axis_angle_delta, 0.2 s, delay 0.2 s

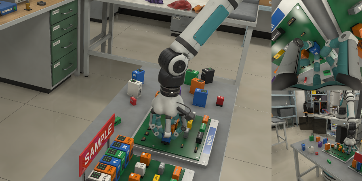R 472 382 46, -2 0 -100, 100 -1 -2, 22, tips 0 -27 146, 26 -9 109, 9 13 147, -8 13 148, -25 -8 108. Base. Camera 300 1332 685, 25 -85 -46, -94 -32 8

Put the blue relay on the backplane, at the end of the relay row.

position: 0.1 0.0 -0.5; rotation: 0.65 -0.66 0.37 0.1; gripper: 0.7; thumb: 0.0 0.7 -0.3; index: 0.0 0.0 0.0; middle: -0.3 -0.5 -0.3; ring: 0.2 -0.5 -0.2; little: 0.0 0.0 0.1
base: 0.0 0.0 0.0
